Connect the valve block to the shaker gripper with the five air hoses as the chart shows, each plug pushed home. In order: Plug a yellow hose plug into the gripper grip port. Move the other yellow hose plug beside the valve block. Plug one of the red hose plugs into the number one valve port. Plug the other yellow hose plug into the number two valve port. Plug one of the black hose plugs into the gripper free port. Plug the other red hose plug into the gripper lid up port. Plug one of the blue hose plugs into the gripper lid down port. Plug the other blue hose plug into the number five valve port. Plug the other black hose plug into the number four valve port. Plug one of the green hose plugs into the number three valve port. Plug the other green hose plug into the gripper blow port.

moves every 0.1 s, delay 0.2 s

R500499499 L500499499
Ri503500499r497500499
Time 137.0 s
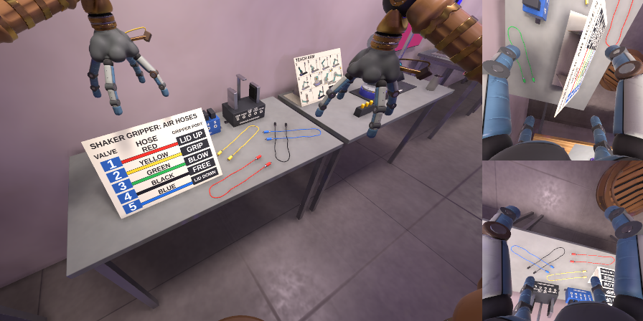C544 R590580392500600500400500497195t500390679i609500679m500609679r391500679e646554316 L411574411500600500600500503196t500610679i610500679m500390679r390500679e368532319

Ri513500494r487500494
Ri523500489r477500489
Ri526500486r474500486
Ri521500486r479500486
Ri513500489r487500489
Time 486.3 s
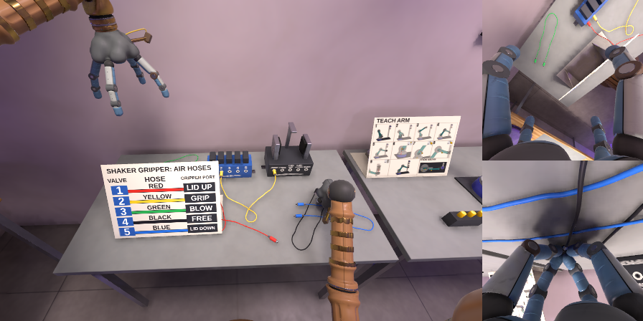C544 R605688390530580552466458584004t500487675i517507677m501510672r491499673e571677260 L411574411500600500600500503196t500610679i610500679m500390679r390500679e369533320

hold
R500502500
R501501501
R501500501
hold
R501499500
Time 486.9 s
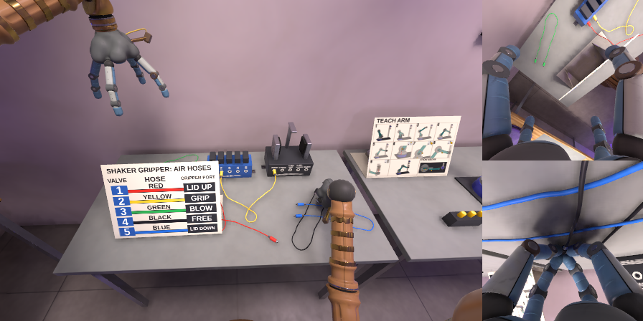C544 R605688391529580552466458584005t500486675i517507677m501511673r491499673e571677260 L411574411500600500600500503196t500610679i610500679m500390679r390500679e369532320

R501498499
R501497499t500506497
R501495499t500503499i492493497m499500501r501501500
R501494499t500502500i494493498m499502502r499501501
R500495499t500502499
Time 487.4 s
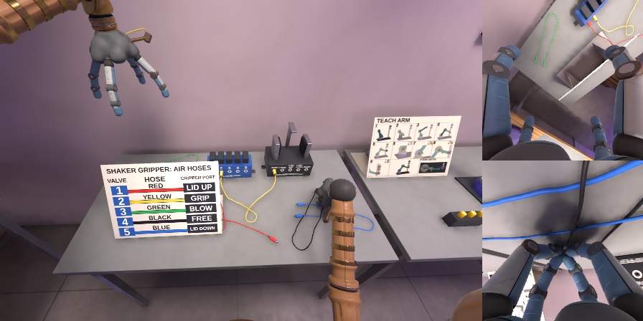C544 R605687391529580552466458584006t500485676i517507677m501511673r490499673e572677260 L411574411500600500600500503196t500610679i610500679m500390679r390500679e369532320

R500495499
R501495500
R501497500
hold
hold
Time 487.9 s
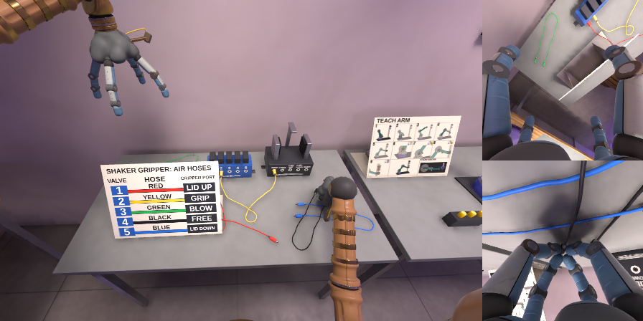C544 R605685391529580552466458584010t500483678i517504678m500513675r489499675e573676261 L411574411500600500600500503196t500610679i610500679m500390679r390500679e369532320

R501496499501499502500
R501492501502497504500
R501489503504494507500
R501487506505492509500
R500486507505492510500t500505498i493496496m500499499r501501499
R499487507505492510500
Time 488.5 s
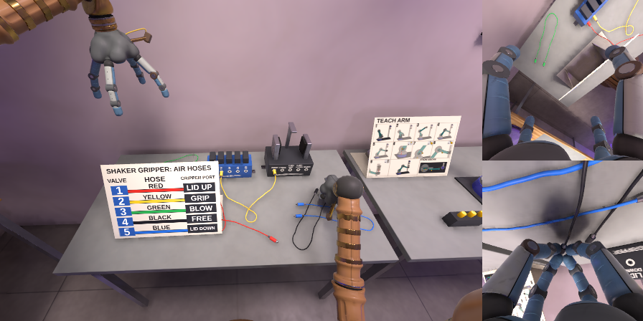C544 R604682392522580556464453581010t500483678i517504678m500513675r489499675e575676262 L411574411500600500600500503196t500610679i610500679m500390679r390500679e369532320

R500488508505492509500t500506497i491496495m500497498r503501498
R500488508505492509500t500507496i489495494m499495497r505501497
R499488508505491510500t500509495i487495493m499493496r507501496
R500489509505491510500t500510494i485495491m499492495r508501495
R500490510505492510500t500511493i484495490m499491494r509501494
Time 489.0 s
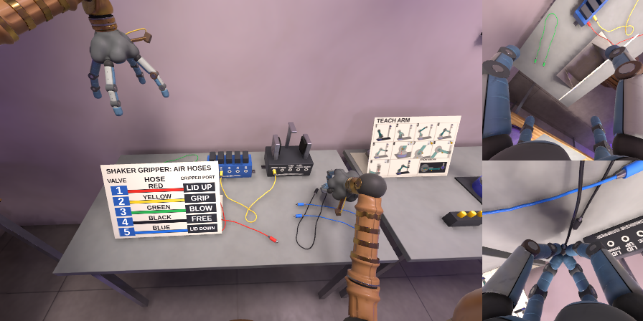C544 R603675397499576565463440570009t500484678i516505677m501512674r490499674e581675264 L411574411500600500600500503196t500610679i610500679m500390679r390500679e369532320

R499491510505492510500t500510494
R497492510505492510500t500511494i484494491m499491495r509501495
R497492511505492509500
R497493512505492509500
R498494513505492510500
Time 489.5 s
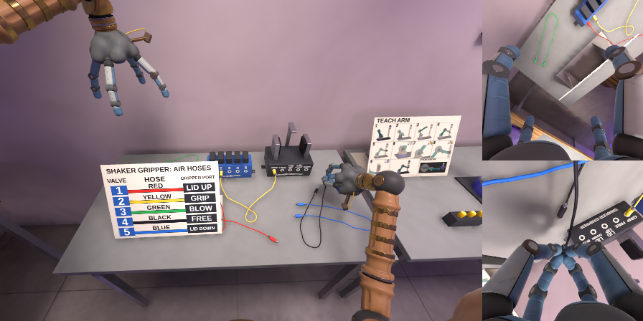C544 R601670403475568569465427559006t500485677i515506676m501510673r492498673e589672267 L411574411500600500600500503196t500610679i610500679m500390679r390500679e368532320

R498494513506492510500
R499495514506492509500
R498497515505493509500e517491511
R498498516504494508500
R497499518503495506500
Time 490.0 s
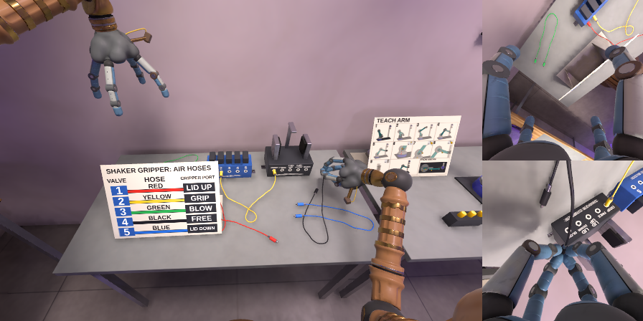C544 R599666412452553569471415545006t500485677i516506676m501510673r492498673e599668273 L411574411500600500600500503196t500610679i610500679m500390679r390500679e368532320

R496499520503495505500
R496498521503496505500t500507497i489494495m499497499r503502499
R497498520503497504500t500508495i487494493m499495497r505502497
R498499517t500510495i485494492m499493496r507502496
R499499512
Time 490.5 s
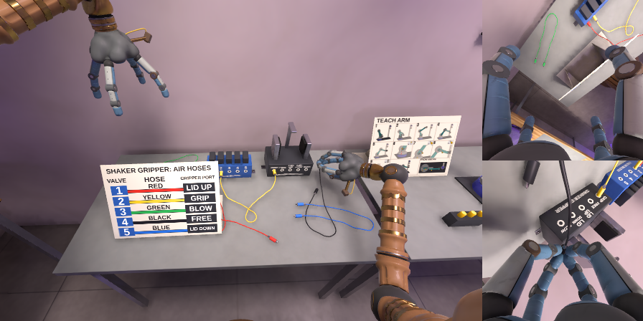C544 R596665422440544567477411538006t500485677i516506677m501511673r492498673e605663280 L411574411500600500600500503196t500610679i610500679m500390679r390500679e368532320

R500499505t500507496i488494494m499495498r504501498
Rt500503498i495494497m499501501r499501501
Rt500501499i497494498m499504502r496501502
Ri498494499m499504502r496501502
Rt500502499
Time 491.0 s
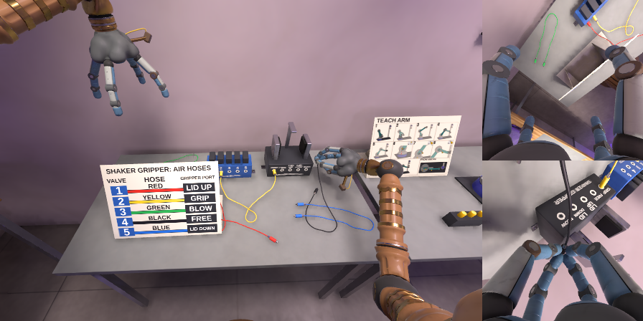C544 R596665428439542567478410537007t500484678i516506677m501511674r491499674e606661284 L411574411500600500600500503196t500610679i610500679m500390679r390500679e368532319

Rt500504498i496496498m500500501r500501500
Ri494496498m500499500r501501500
hold
Ri495496498
R499498499
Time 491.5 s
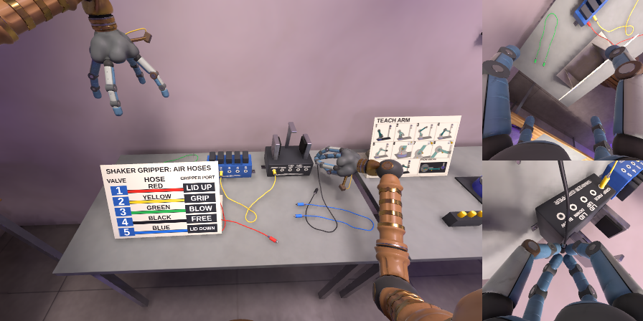C544 R596665428439542567478410537012t500483678i517504678m500514676r488500676e606661284 L411574411500600500600500503196t500610679i610500679m500390679r390500679e368532319

Rt500503498i497496498m500501500r499500500
hold
Rt500503499i498496499r498500501
Rt500504499i496496498m500499500r501500500
R499500499t500506498i494497497m500497499r503500499
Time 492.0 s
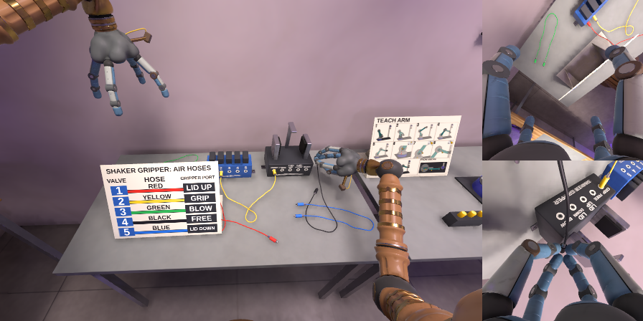C544 R596665428439542567478410537013t500482678i517504678m500515676r488500676e606661284 L411574411500600500600500503196t500610679i610500679m500390679r390500679e368532319

R498502498r503500499
R498503498t500504498i495497498m500500499r500501500
R498503498t500496501i503498502m500504503r494500503
R497503498i505497503m500504503
R500498499t500496501i506497503
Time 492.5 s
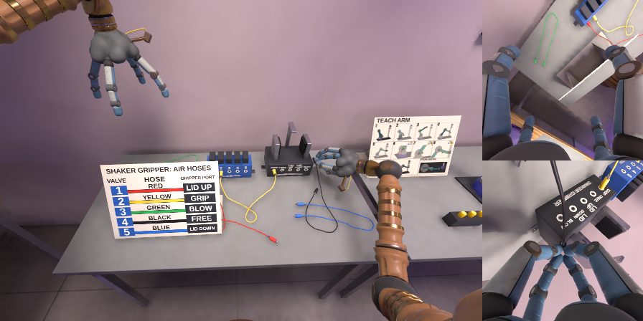C544 R595666427439542567478410537008t500486678i514502676m500514676r489500676e606661284 L411574411500600500600500503196t500610679i610500679m500390679r390500679e368532319

Rt500497501i504497502
Ri502499501
Rt500500501i499500499
Ri499501499
Rt500501500
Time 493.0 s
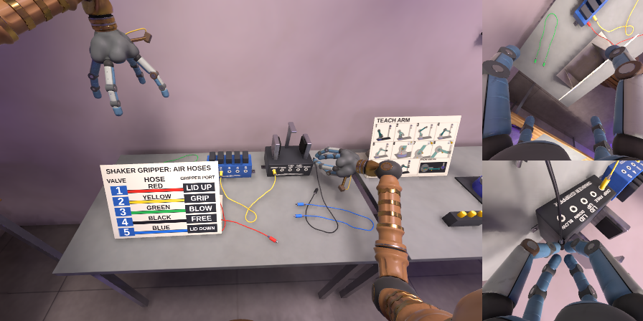C544 R595666427439542567478410537018t500480679i519499680m500518679r483500678e606661284 L411574411500600500600500503196t500610679i610500679m500390679r390500679e368532319

Rt500501499
Rt500501499
hold
Rt500501500
hold
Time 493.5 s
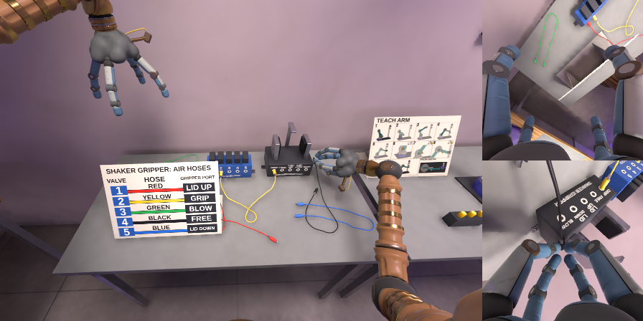C544 R595666427439542567478410537016t500482679i518500679m500518679r483500678e606661284 L411574411500600500600500503196t500610679i610500679m500390679r390500679e368532319

hold
hold
hold
hold
R499500500500500502500
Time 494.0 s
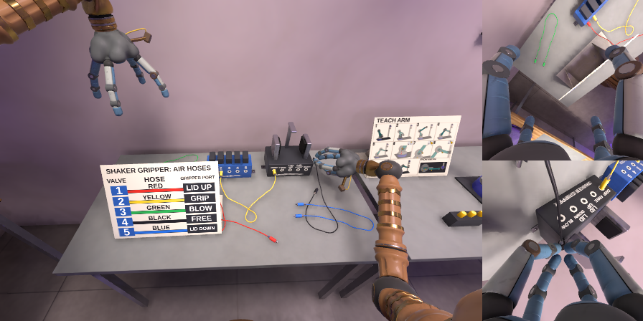C544 R595666427439542567478410537015t500483679i518500679m500518679r483500678e606661284 L411574411500600500600500503196t500610679i610500679m500390679r390500679e368532319

R500501500500500505500
R500501500500499506500
R499501499500499506500t500499501
R499501499500499506500
R499502500500499506500
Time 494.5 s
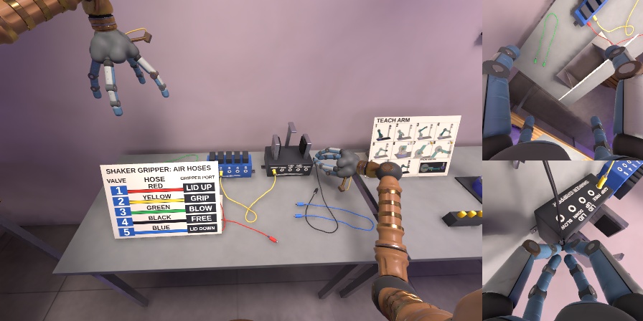C544 R595666428436539566483409537015t500483679i518500679m500518679r483500678e606661284 L411574411500600500600500503196t500610679i610500679m500390679r390500679e368532320

R499502500500499506500
R499501499500500506500t500499500
R499500499500500505500
R499501500500499505500t500499500
R499501500500499506500
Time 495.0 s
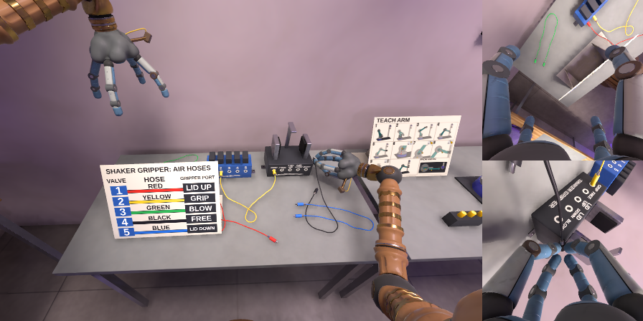C544 R596667428431532565492407537016t500482679i518500679m500518679r483500678e605661285 L411574411500600500600500503196t500610679i610500679m500390679r390500679e368532319

R498501499500499506500
R498501499500499506500
R499501500500500506500
R499501499500500506500t500499501
R498502499500499506500
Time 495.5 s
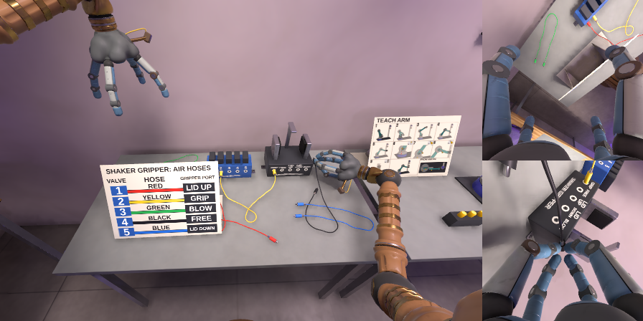C544 R596668428427524564501407537016t500482679i518500679m500518679r483500678e606660287 L411574411500600500600500503196t500610679i610500679m500390679r390500679e368532319

R498502500500499506500
R498501500500499506500
R498501499500499506500
R498501499500500505500
R498500499500500503500i500499501
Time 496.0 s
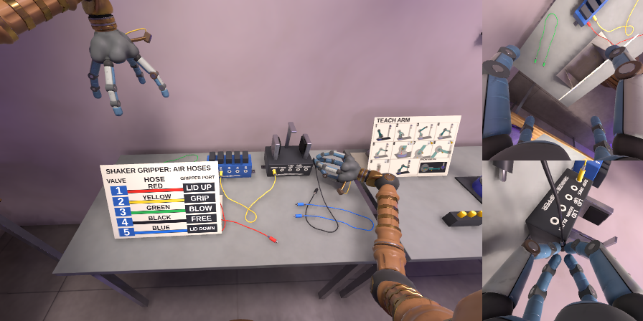C544 R596669428424516563511408537016t500482679i518500678m500518679r483500678e605659288 L411574411500600500600500503196t500610679i610500679m500390679r390500679e368532319

R498499499
hold
hold
Rt500497500i502499500m500502500r497500500
R497499499t500496500
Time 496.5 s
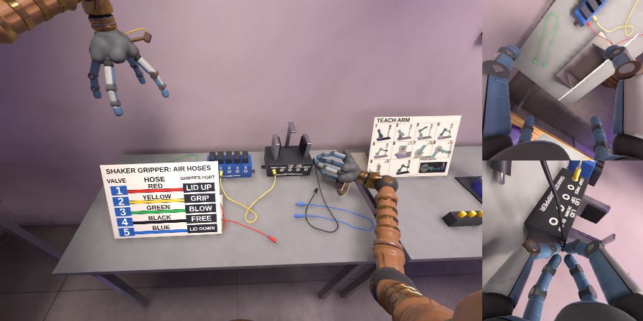C544 R596670428423513563516409537016t500482679i518501679m500518679r483500679e605659289 L411574411500600500600500503196t500610679i610500679m500390679r390500679e368532319

Ri503498500m500502500
R497499499
hold
R498499499
R497499499
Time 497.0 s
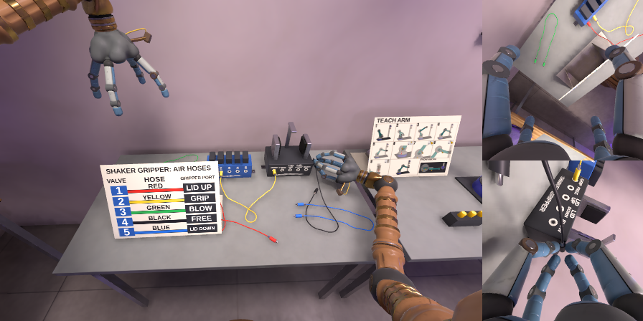C544 R596670428423513563516409537021t500479679i520500679m500520679r480500678e605659289 L411574411500600500600500503196t500610679i610500679m500390679r390500679e368532319

hold
Rt500501500
R498499499
R497499499
Rt500501500
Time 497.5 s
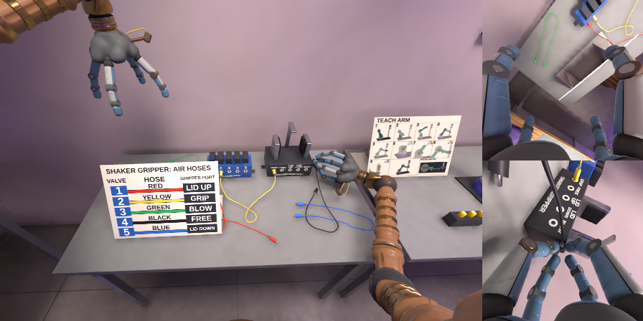C544 R595670428423513563516409537022t500478679i521500679m500520679r480500679e605659289 L411574411500600500600500503196t500610679i610500679m500390679r390500679e368532319

hold
Rt500502500i499499500
hold
Rt500501500m500498500r502500500
Rt500505497i492499496m500493497r506500497
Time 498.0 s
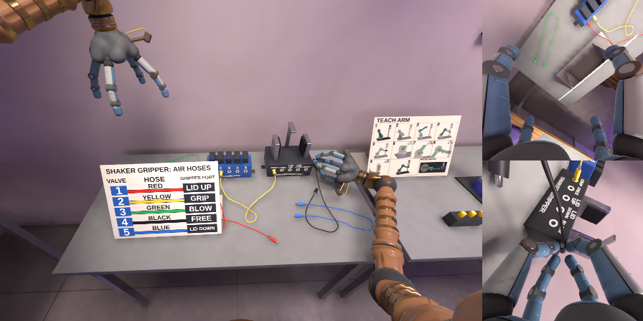C544 R595670428423513563516409537021t500479679i521500679m500520679r480500679e605659289 L411574411500600500600500503196t500610679i610500679m500390679r390500679e368532319

Rt500511494i485499491m500486492r514500492
R499498499t500514492i479499488m500482489r518500489
R499498499500500499500t500510494i484496491m500490494r510500494
R499497499500501495500t500504498i492492496m499499500r500502500
R499496498500501491500t500506497i490491495m499498499r502502499
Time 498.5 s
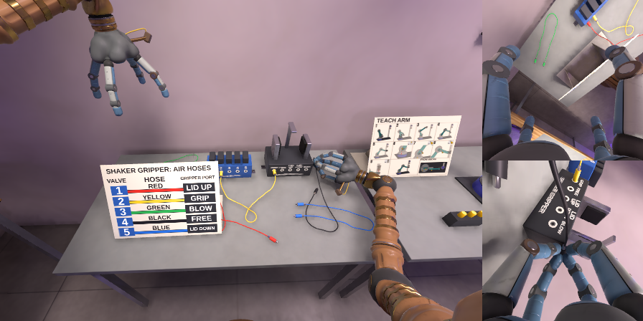C544 R595670428423513563515409537006t500483677i517505677m501509673r491498673e605659289 L411574411500600500600500503196t500610679i610500679m500390679r390500679e368532319

R498495498500501489500m499497498r503502498
R497495499501501489500t500504498i494495497m499501501r499502501
R497495499501501489500i492495496m499500500r500502500
R496495499500502489500t500506497i490495495m499498499r502502499
R496495499500502489500t500508496i488495494m499495497r505501497
